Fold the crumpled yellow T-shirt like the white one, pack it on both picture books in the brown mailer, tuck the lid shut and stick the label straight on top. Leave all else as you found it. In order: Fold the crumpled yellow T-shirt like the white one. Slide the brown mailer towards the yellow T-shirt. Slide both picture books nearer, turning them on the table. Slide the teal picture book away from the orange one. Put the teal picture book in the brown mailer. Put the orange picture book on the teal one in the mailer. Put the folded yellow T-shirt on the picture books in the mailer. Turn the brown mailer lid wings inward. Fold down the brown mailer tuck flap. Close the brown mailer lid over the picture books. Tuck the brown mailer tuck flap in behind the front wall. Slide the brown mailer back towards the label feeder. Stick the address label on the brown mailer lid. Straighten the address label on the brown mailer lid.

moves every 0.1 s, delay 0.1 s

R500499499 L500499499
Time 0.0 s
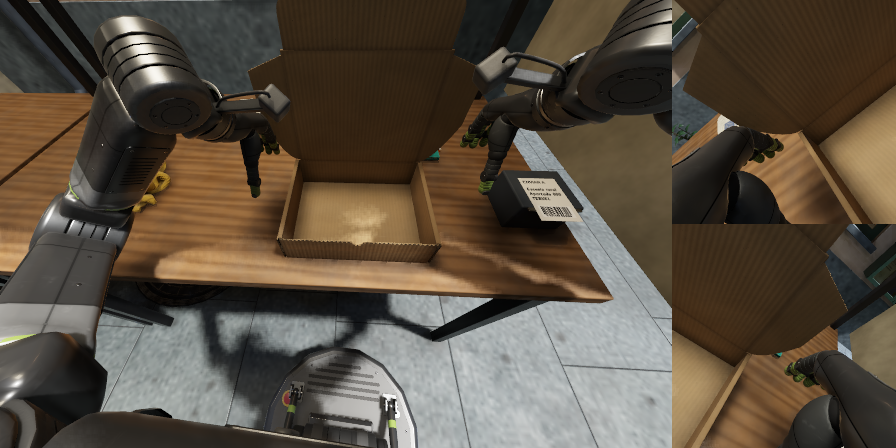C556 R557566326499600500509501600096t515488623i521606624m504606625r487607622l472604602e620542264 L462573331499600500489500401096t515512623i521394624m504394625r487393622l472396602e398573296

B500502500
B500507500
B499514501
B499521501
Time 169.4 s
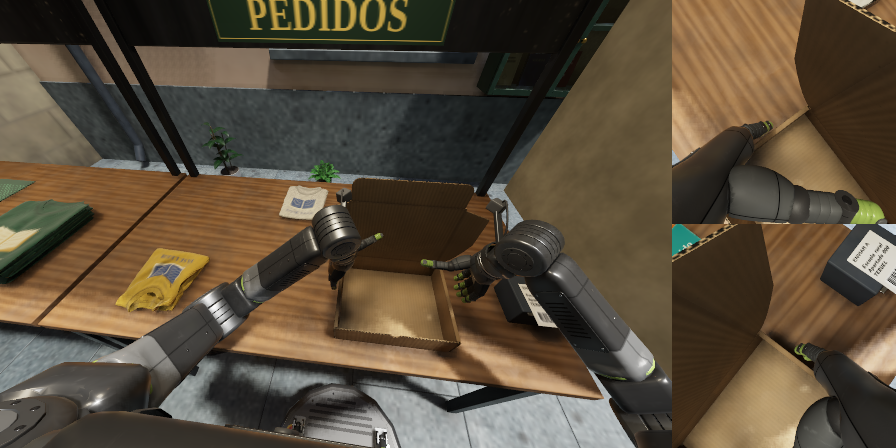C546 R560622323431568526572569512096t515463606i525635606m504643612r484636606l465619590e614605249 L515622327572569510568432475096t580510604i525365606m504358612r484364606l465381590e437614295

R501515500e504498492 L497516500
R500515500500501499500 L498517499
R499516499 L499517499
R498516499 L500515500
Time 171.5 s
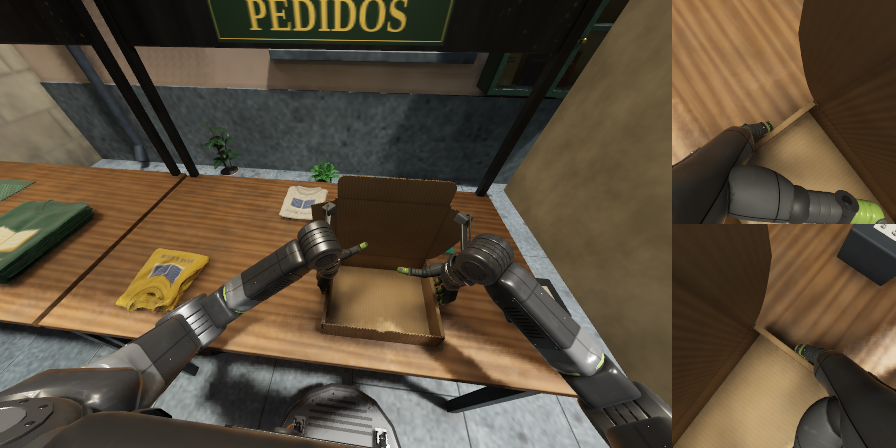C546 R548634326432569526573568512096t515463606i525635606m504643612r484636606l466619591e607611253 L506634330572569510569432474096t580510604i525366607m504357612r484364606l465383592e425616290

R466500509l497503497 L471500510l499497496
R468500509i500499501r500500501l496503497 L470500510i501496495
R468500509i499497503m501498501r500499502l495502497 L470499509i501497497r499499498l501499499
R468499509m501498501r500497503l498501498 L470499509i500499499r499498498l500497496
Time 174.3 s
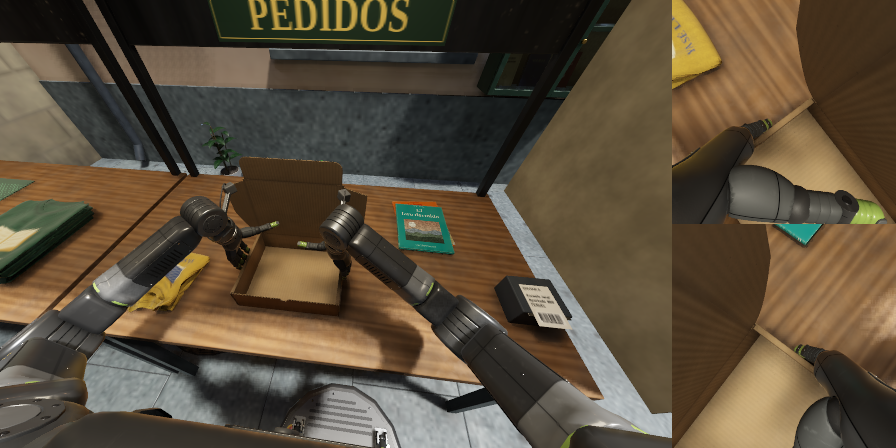C546 R487634345432568527573568512096t515463606i525635607m504641613r484636606l465619591e560611286 L446634350572568510568431474096t580510604i525363604m504357611r484363605l464379589e385600274

R504497498500499501500i500505496m501501499l499503496 L500496499i500496495m499503503l500501501
R511493497500498500500i500505496m501504497l499503496 L495491500r500504503
R526491497499496498500i501504496m501505497e522493503 L492486500501500500500m500502503r500502503
R542493498497491493500i501500500m500503499l499503496e540481509 L494484499i500498498m501499500r500499500
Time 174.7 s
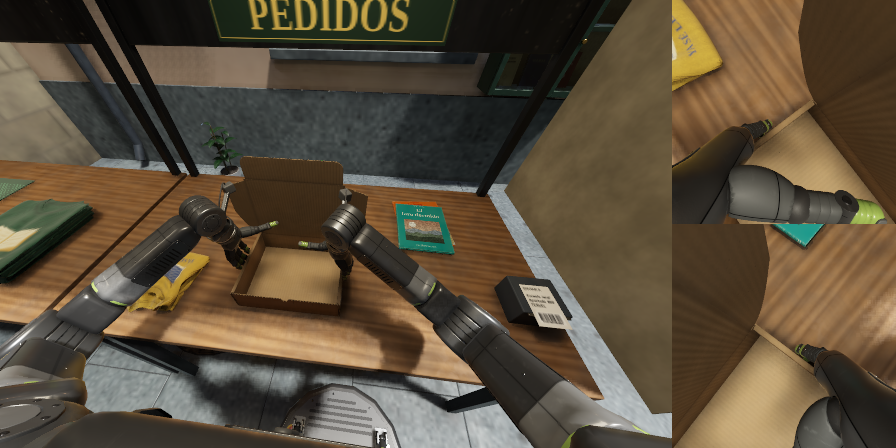C546 R489633345432568526573568513096t515463606i525637605m504641612r484636606l465618591e561611286 L445634350572568510568431474096t580510604i525363604m503360613r484366608l465381590e385599274

R555497499496487490500m500500501e554470512 L499484498i500499499m501497498r500497498
R561500499496485489500e554471507 L501485498501500500500
R564501498495484489500e549477499 L501486498i500501500
R564501498495484489500e542483493 L501487497501500500500
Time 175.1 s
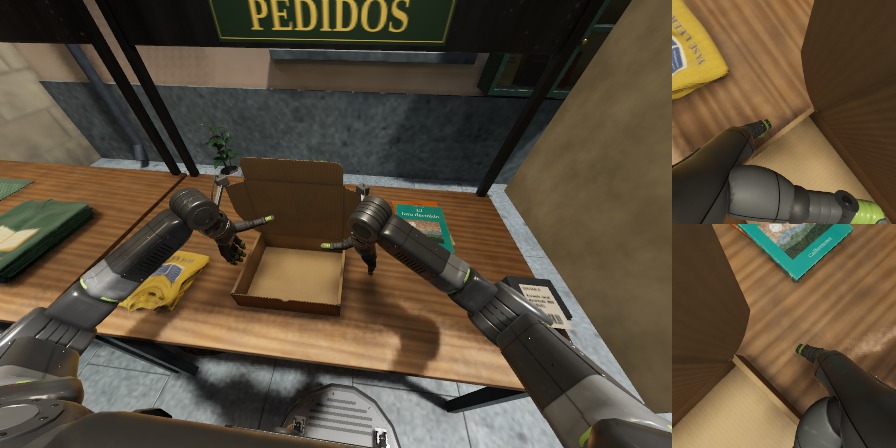C546 R507632344437576514577560521096t515463606i526636605m505644612r484636606l465619591e578602289 L443628350572568510568432474096t580510604i525363604m504358613r484365607l465381590e383597274

R563502498495484488500e538483491 L501488497501500501500
R561503500496485488500e534483491 L502490497501500501500i501497497
R558504501496485488500 L502491498
R553503504496485488500 L503492497501500500500
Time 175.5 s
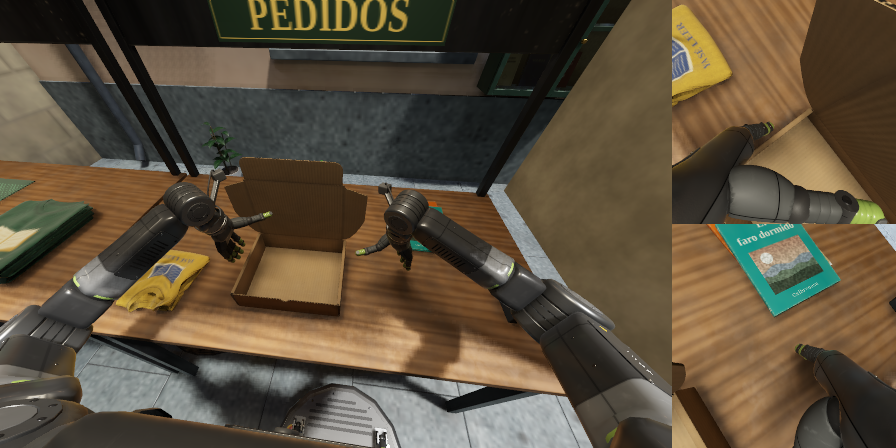C546 R531634343448585497580550534096t515463606i526636605m505643612r484636606l465619590e593595286 L443624349572569511569433473096t580510604i525366607m504358612r484364607l465381590e382595275

R546504504496485488500 L503492497i500498498
R538504505497484489500 L504494496502500500500
R532505507500484490500l499502498 L505495496
R527505512504483491500 L507496496
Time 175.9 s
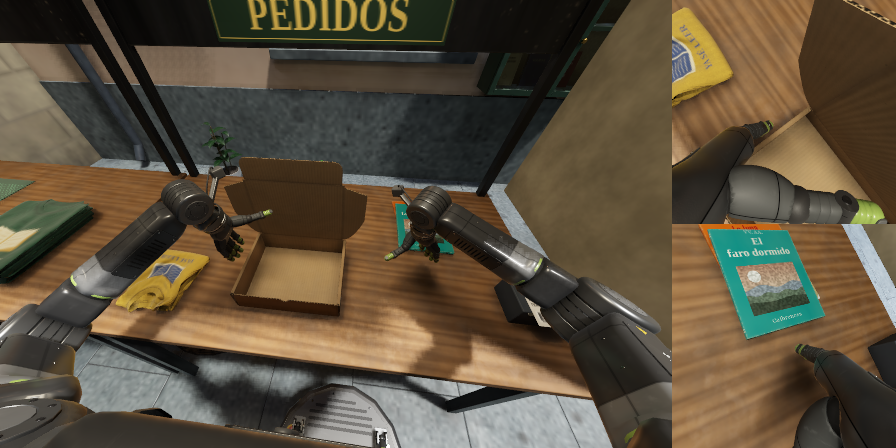C546 R549635345463592484579540547096t515463606i526636605m505643612r484636606l465619590e601590284 L444622348572569512569433472096t580510604i525365606m504358612r484364607l465381590e382595275

R525505518507482493500 L509496495501500501500
R525505523508482494500l500499500 L513496495
R526506529509482494500l500499501 L516496494502500501500
R525507535509482494500l501499501 L519496494
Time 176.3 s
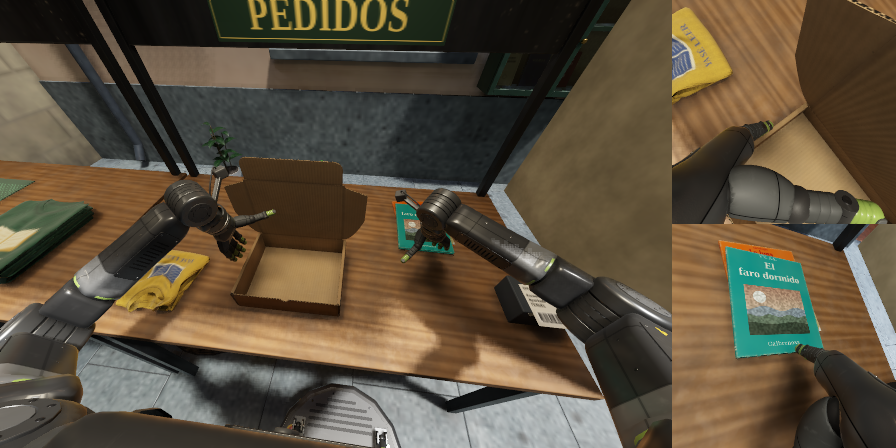C546 R559638351477596483569529567096t515463606i526636605m505643612r484636606l464621589e604588283 L447620347571569513569434471096t580510604i525365606m504358612r484364607l465381590e383596276

R523508539509482494500 L522497493502499501500
R520509542509481494500 L525497492
R519510542509481494500 L527497492e513506512
R518511543509482494500 L528497491501500500500
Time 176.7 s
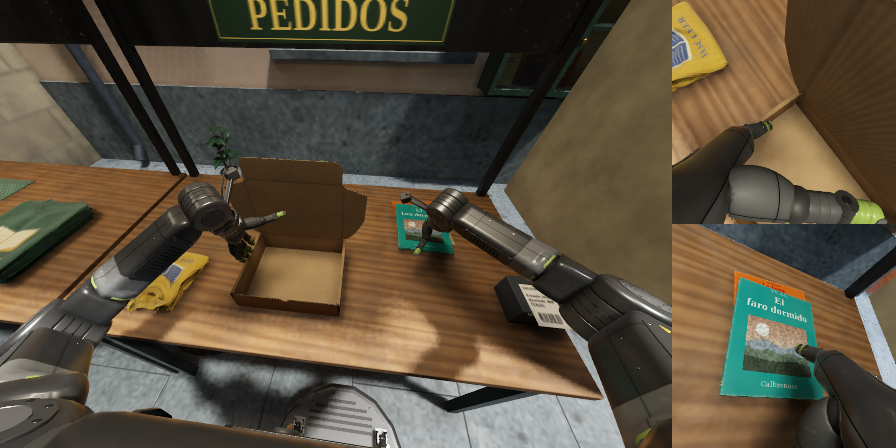C546 R569641366488599489552516584096t515463606i526636605m505643612r484636606l465620590e604586283 L455620345570569515570435470096t580510604i525365606m504358612r484364607l465381590e387598279

R515511541509482495500 L530498490502500501500
R512512539510482495500 L531498490
R510513535509483495500 L534499489502500501500
R508515532507486496500 L537499489502500500500
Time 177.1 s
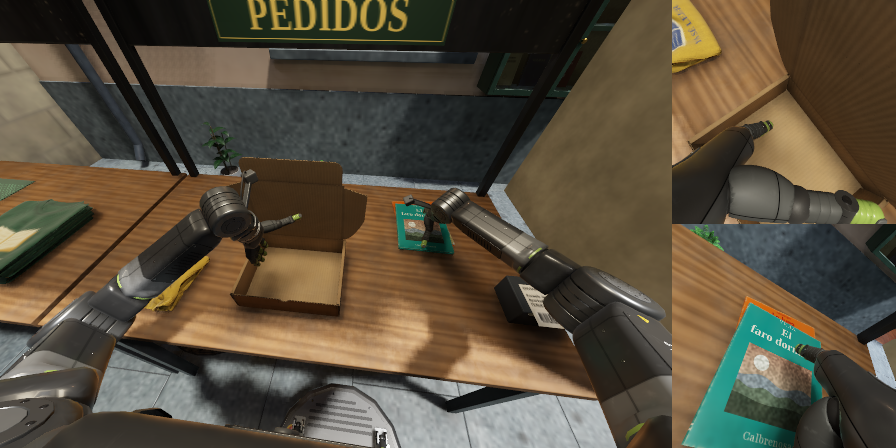C546 R575646382497600497531504595096t515463606i526636605m505643612r484636606l465620590e599587287 L466619342569570517571437470096t580510604i525365606m504358612r484364607l465381590e393601283

R505516527504489498500 L540500488503500500500
R504516522502492500500 L541500488503500500500
R502515517501495501500 L537500489503500501500
R501512512501497501500 L530500491503499501500
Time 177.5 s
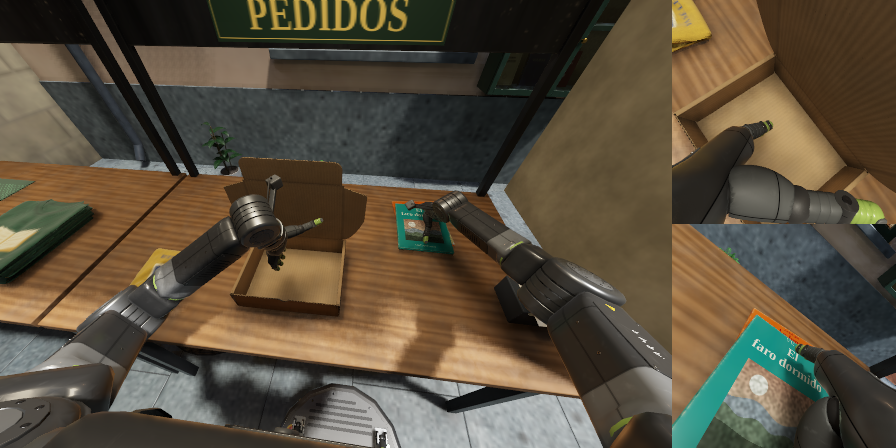C546 R578652393500600502515498599096t515463606i526636605m505643612r484636606l465620590e590587292 L480619338569570519571438468096t580510604i525364606m504358612r484364607l465381590e404606289

R500508506501498500500 L520499494
R500505502 L512499495502500500500
R499505500 L507499497
R499506499 L504500497
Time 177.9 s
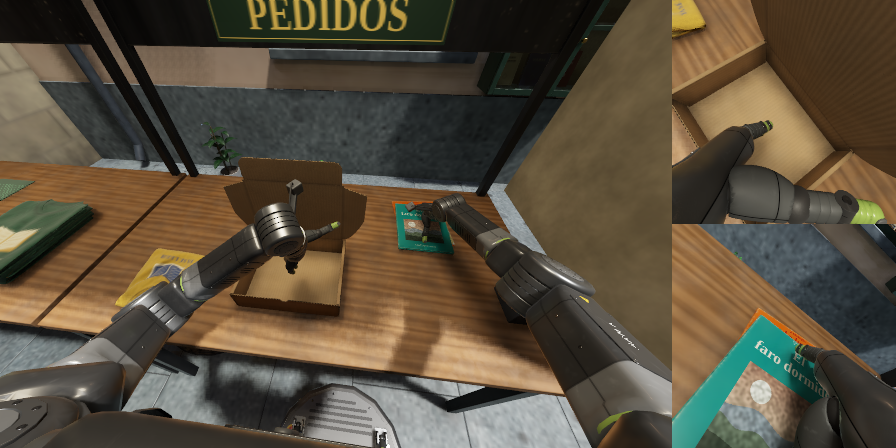C546 R578656397500600503511497599096t515463606i526636605m505643612r484636606l465620590e584588295 L489620336568570522572440466096t580510604i525364606m504358612r484364607l465381590e412609292

R499506499 L504500497501500499500
R499506499 L504499497e501499502
R500505498 L504499498
Rm499499500
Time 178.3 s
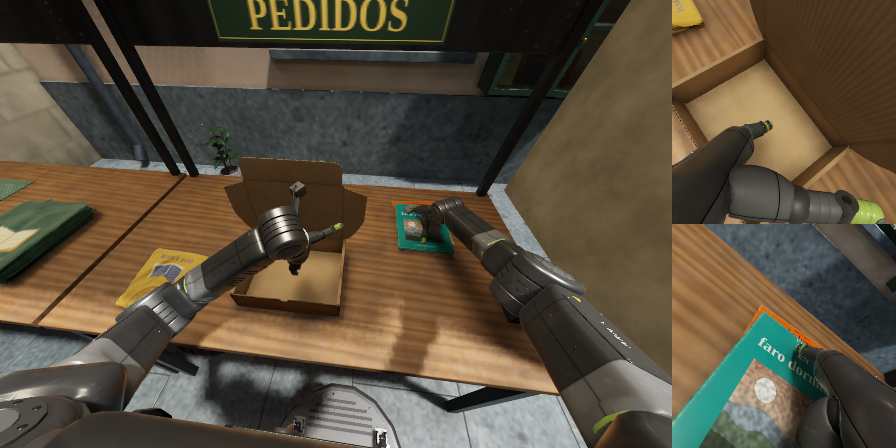C546 R578659397500600503511497599096t515463606i526636605m505643612r484636606l465620590e581589296 L491620335569569522572440465096t580510604i525364606m504358612r484364607l465381590e413609292

Rm499500498
Rm499501498
Rm499499499
Rm500499501
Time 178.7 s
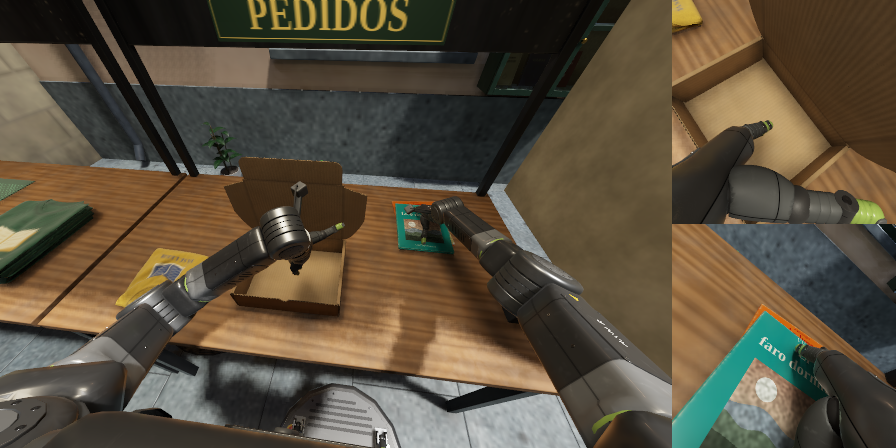C546 R578659397500600502511498599096t515463606i526636605m504644610r484636606l465620590e581588296 L492620335569569523572440465096t580510604i525364606m504358612r484364607l465381590e413609293

hold
Rm501499502
Rm501497503 L500499498
Rm501496505
Rm501495505
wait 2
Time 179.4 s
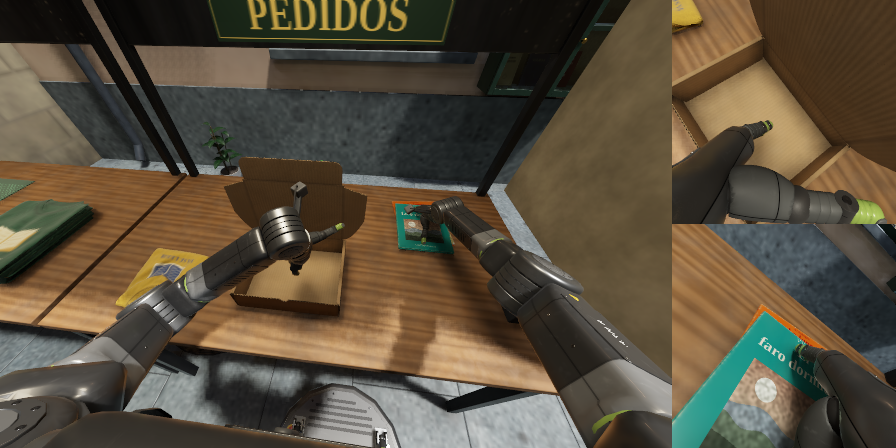C546 R578659397500600503511497599096t515463606i526636605m504642613r484636606l465620590e581588296 L491620335569569523572440465096t580510604i525364606m504358612r484364607l465381590e413609293

R498503494500503500500m501497502
R495503489500507500500
R492504482500512500500e520505488
R491504477500515500500
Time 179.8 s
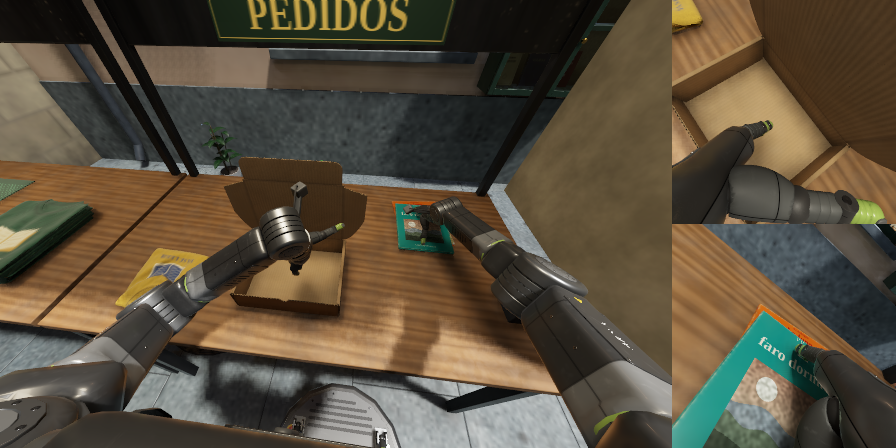C546 R578659396500600503515497599096t513463606i526636605m505642613r484636606l465620590e583589295 L492620335569569522572440465096t580510604i525364606m504358612r484364607l465381590e413609292

R490504473500517500500
R489504472500518500500
R489504473500519500500
R490502475500519500500m498499500 L500499500
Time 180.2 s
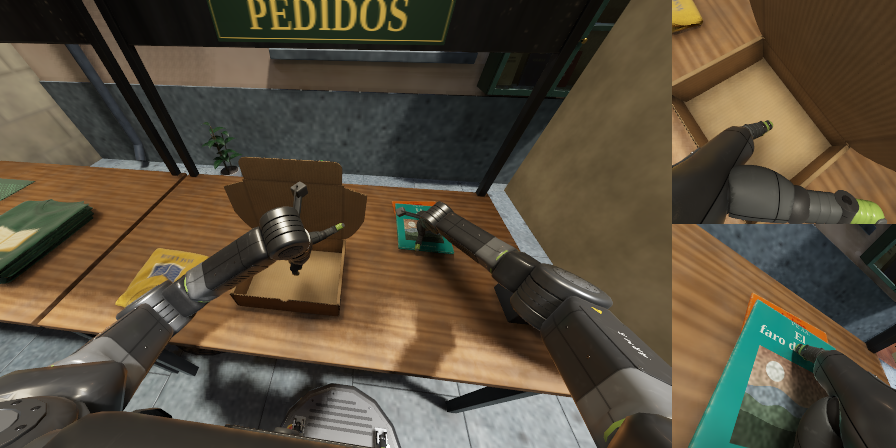C546 R574659388501600503534497594096t514463606i526636605m506643612r484636606l465620590e590591290 L491619335569569523572440465096t580510604i525364606m504358612r484364607l465381590e413609293

R490502475499518500500m496498500
R490501475499518500500m494498500
R489501475499518500500m495496502
R489500475499518500500m497494505
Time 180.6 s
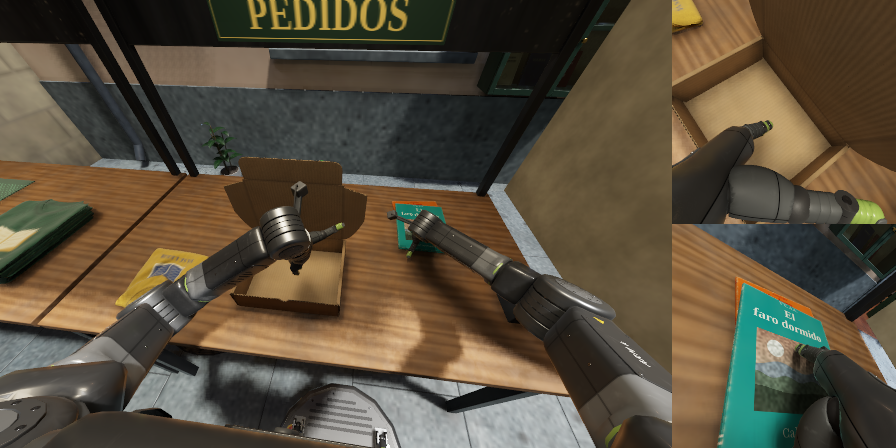C546 R571660379502600504555496583096t515463606i526636605m503644609r484636606l465620590e591595287 L492619335569569522572440465096t580510604i525364606m504358612r484364607l465381590e413609293

R489501475499518501500m500495506e495505499
R489502475499518501500m504496505
R489503475499518501500m507496505
R489504475499518500500m507492506
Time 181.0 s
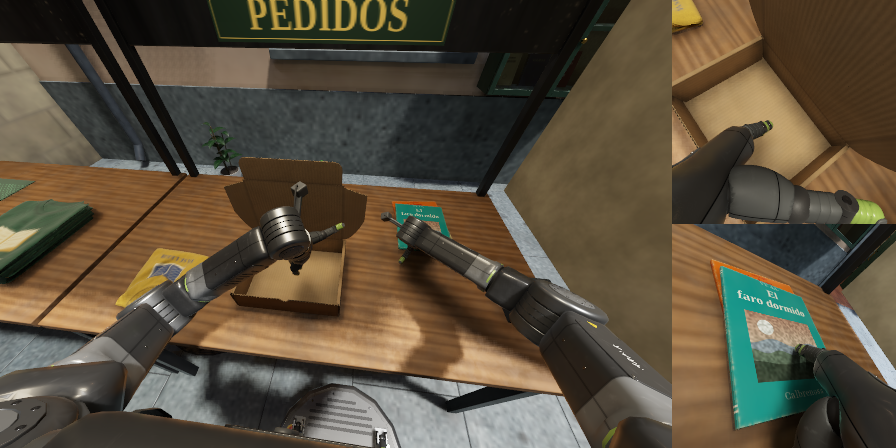C546 R567660370502600504572496569096t515463606i526636605m503645610r484636606l465620590e590597287 L492620335569569523572440465096t580510604i525364606m504358612r484364607l465381590e413609293

R490504475499518501500m504489508
R489503475499518501500m498491507
R490504475498518501500m490491507
R490504474498519501500
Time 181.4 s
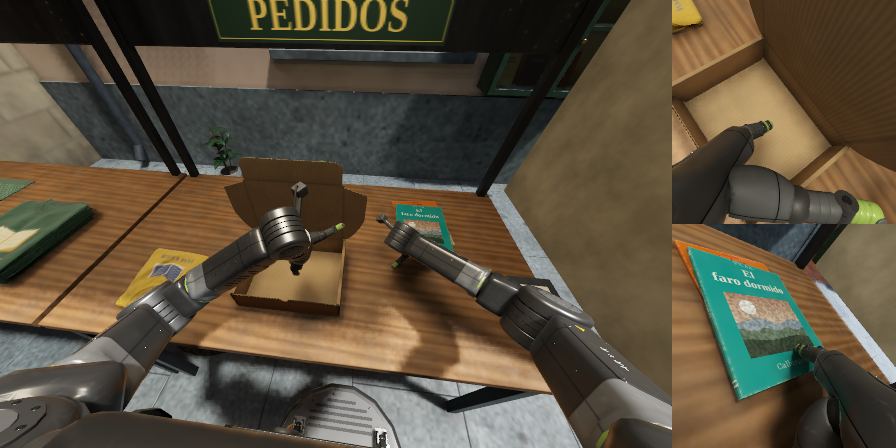C546 R563660362504600504586494551096t515463606i526636605m512645610r484636606l465620590e587601286 L492620335569569522572440465096t580510604i525364606m504358612r484364607l465381590e413609293

R490504474498519502500m490491506
R491503474499519502500m493494503
R491501475500518501500m500503497e492507498
R492500475500518500500m503506496
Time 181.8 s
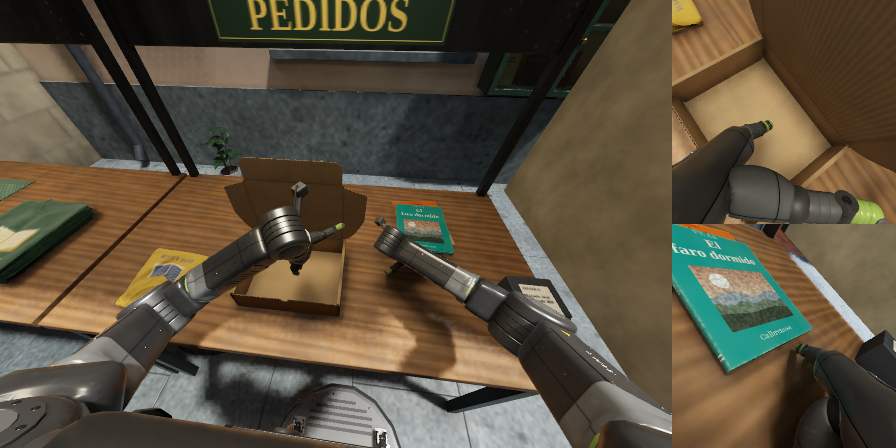C546 R559662353504600502596496529096t515463606i526636605m500636616r484636606l465620590e583605285 L492620335569569522572440465096t580510604i525364606m504358612r484364607l465381590e413609292

R491499476500517500500m505506496
R490499478499517501500e491506498
R491499480499515501500e499492508
R493500482499513500500e505481514
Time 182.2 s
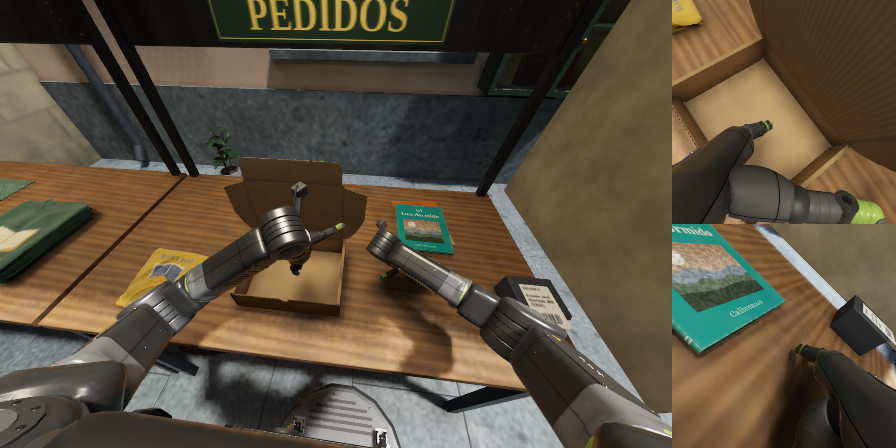C546 R556662344503600501600496507096t515463606i526636605m504642612r484636606l465620590e580607284 L492620335569569523572440465096t580510604i525364606m504358612r484364607l465381590e413609293

R496499485500510499500e507480514
R497499489500508500500e504486509
R499499493e502492505
hold
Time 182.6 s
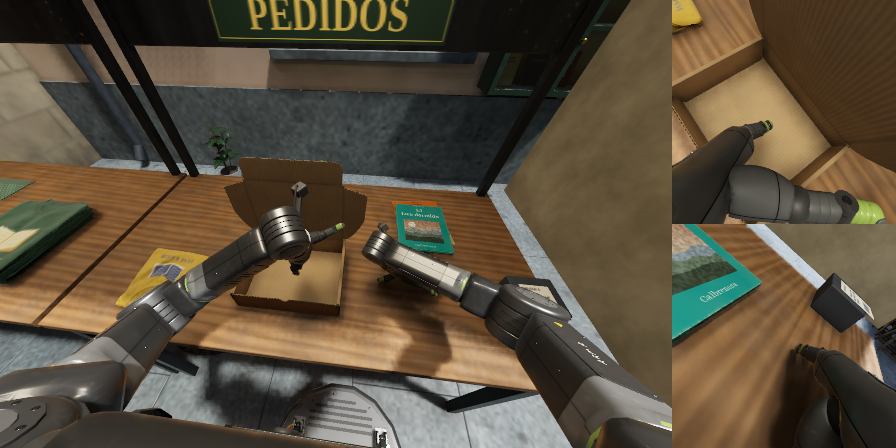C546 R554662338504600501600496492096t515463606i526636605m504642612r484636606l465620590e581602288 L492620335569569522572440465096t580510604i525364606m504358612r484364607l465381590e413609293

hold
hold
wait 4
R501499499
hold
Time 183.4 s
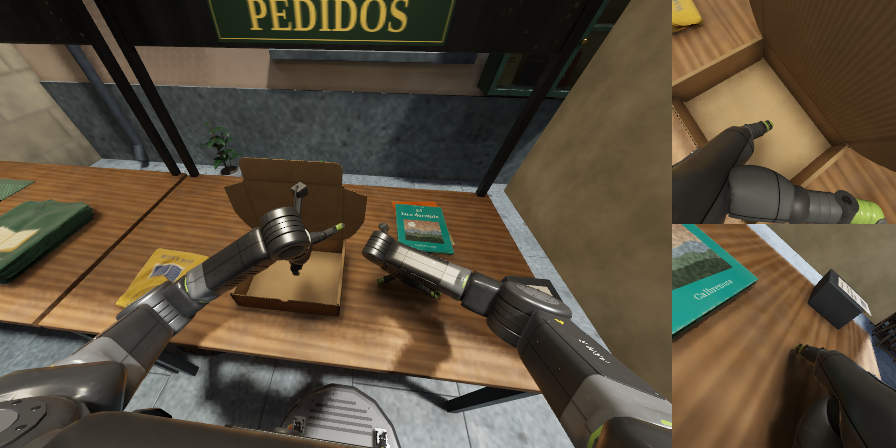C546 R553663338503600500600497491096t515463606i526636605m504642612r484636606l465620590e582601288 L492620335569569523572440465096t580510604i525364606m504358612r484364607l465381590e413609292

hold
R501490503500497500500
R503481508500492500500
R507475516500486499500
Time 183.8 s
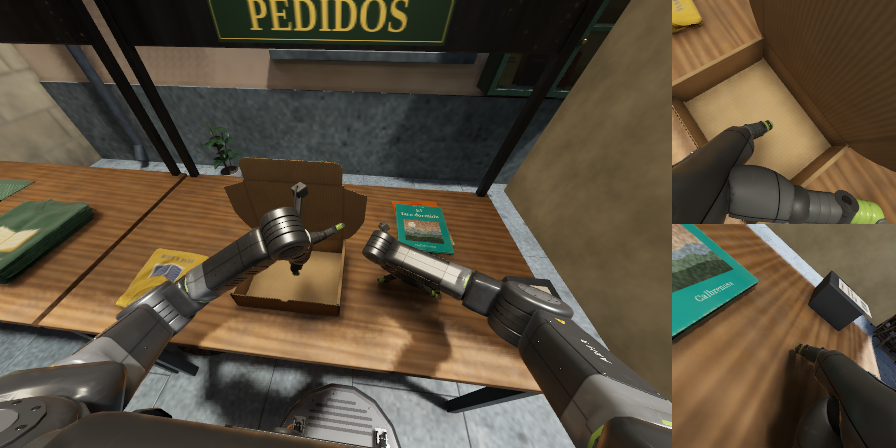C546 R554661339503600500600497493096t515463606i526636605m504642612r484636606l465620590e582600288 L492620335569569523572440465096t580510604i525364606m504358612r484364607l465381590e413609292

R511476521500482499500
R514480526501480498500
R516484528502480498500
R519488529502480498500e515481504
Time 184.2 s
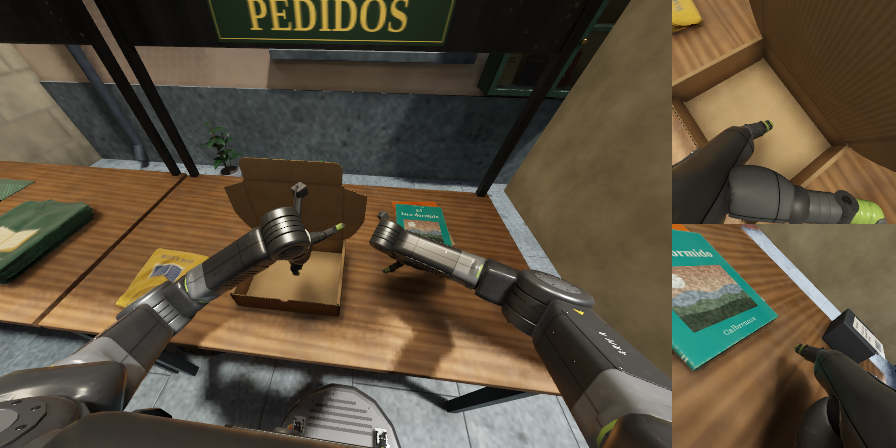C546 R558653347505600502599495516096t515463606i526636605m504642612r484636606l465620590e587594291 L492620335569569523572440465096t580510604i525364606m504358612r484364607l465381590e413609292

R521490530502480498500
R522491531502480498500
R521491532502480498500
R522491533502479498500
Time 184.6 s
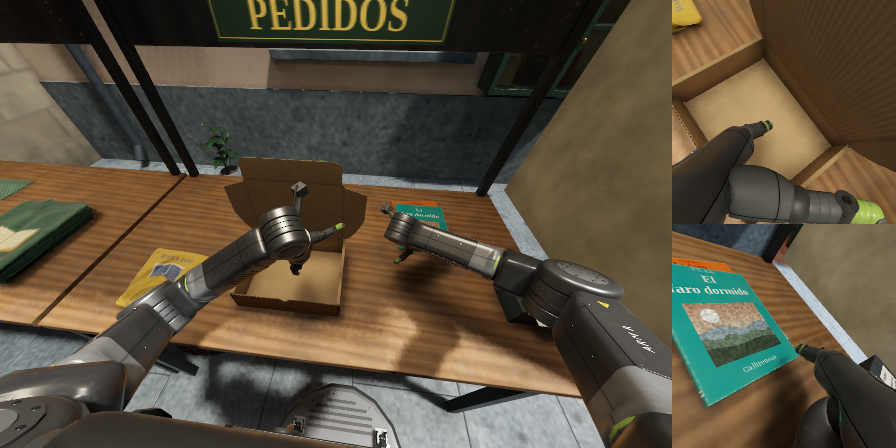C546 R566649359507600505591492541096t515463606i526636605m504642612r484636606l465620590e592587291 L492620335569569523572440465096t580510604i525364606m504358612r484364607l465381590e413609293

R523492534502479497500
R522493533502479497500e510487499
R521495533502480498500e507488500
R518496533502480498500e505491500
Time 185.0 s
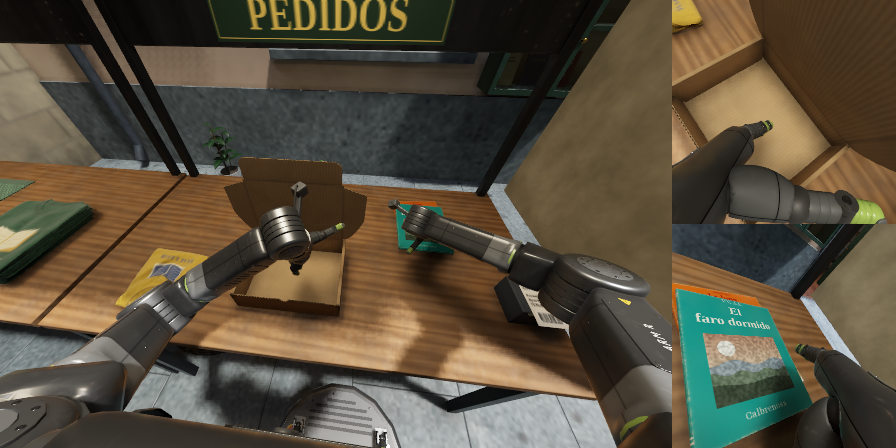C546 R574647372508599509576488564096t515463606i526636605m504642612r484636606l465620590e596583291 L492620335569569523572440465096t580510604i525364606m504358612r484364607l465381590e413609293

R517497533502480498500e503494501
R514498532502480498500e500496502
R511497532503480498500e497496504
R506498531503480498500
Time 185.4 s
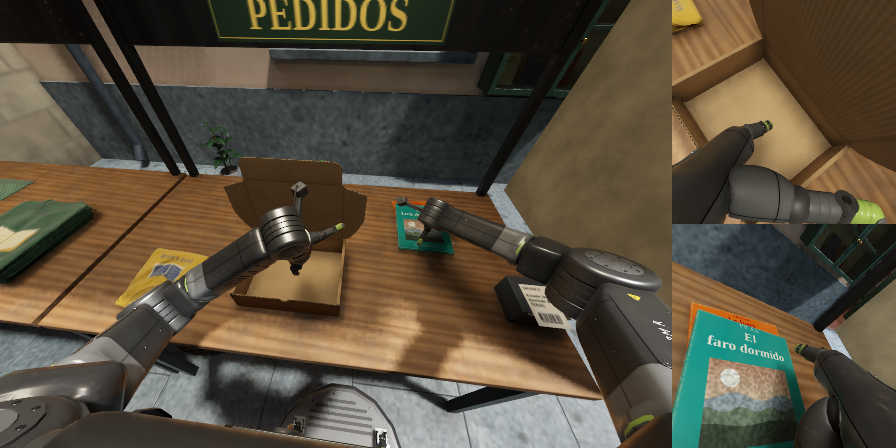C546 R580646385508599512556485582096t515463606i526636605m504642612r484636606l465620590e598580291 L491620335569569523572440465096t580510604i525364606m504358612r484364607l465381590e413609292

R502500530504480498500
R500504529504479499500
R500508527504480499500
R500510523504482500500
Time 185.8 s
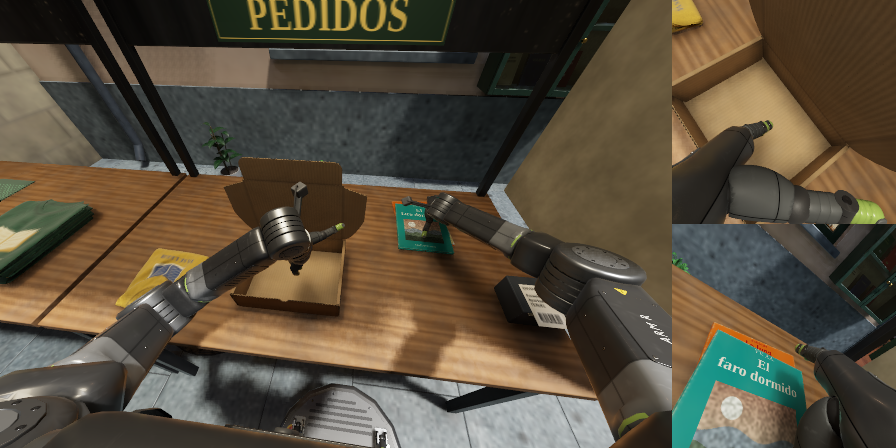C546 R582647397506598518532481593096t515463606i526636605m504642612r484636606l465620590e594579293 L492620335569569523572440465096t580510604i525364606m504358612r484364607l465381590e413609292

R498510519503485500500
R497508515503488500500
R496506511503492500500
R498505506502496500500
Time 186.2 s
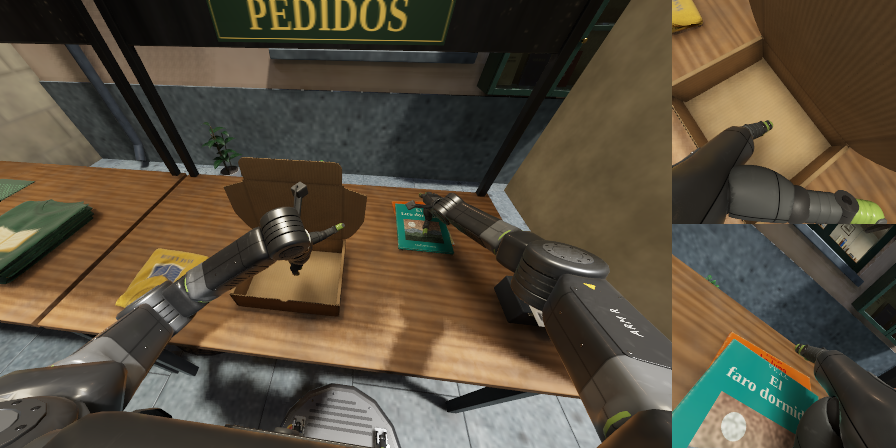C546 R581651405503597522513478597096t515463606i526636605m504642612r484636606l465620590e587582297 L491620335569569523572440465096t580510604i525364606m504358612r484364607l465381590e413609292

R499505502
R500505499
R500506498
R500506498
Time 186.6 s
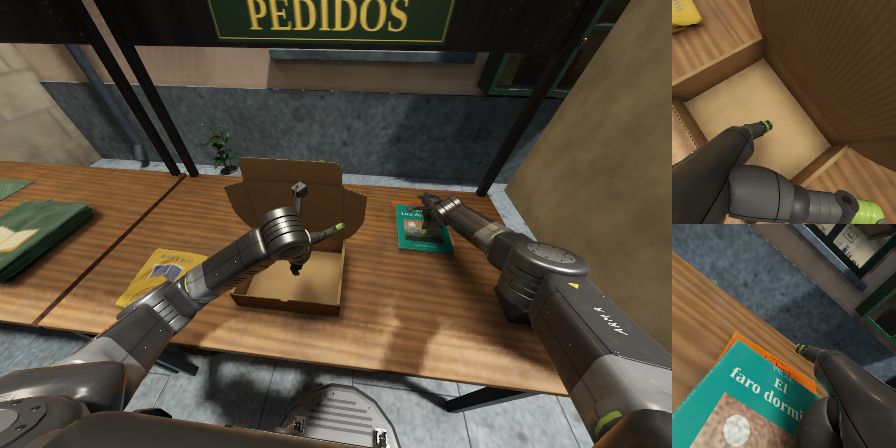C546 R581653406502597523511476597096t515463606i526636605m504642612r484636606l465620590e582583298 L492620335569569523572440465096t580510604i525364606m504358612r484364607l465381590e413609292

R499506499
hold
hold
hold
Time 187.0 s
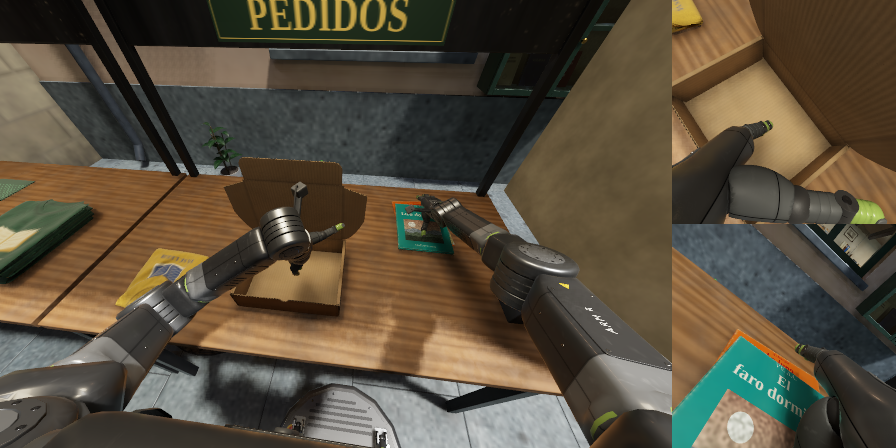C546 R581655406502597523511477597096t514463606i526636605m504642612r484636606l465620590e580585298 L492620335569569523572440465096t580510604i525364606m504358612r484364607l465381590e413609292

hold
R500502499
R499503499
R499504499
R499505499
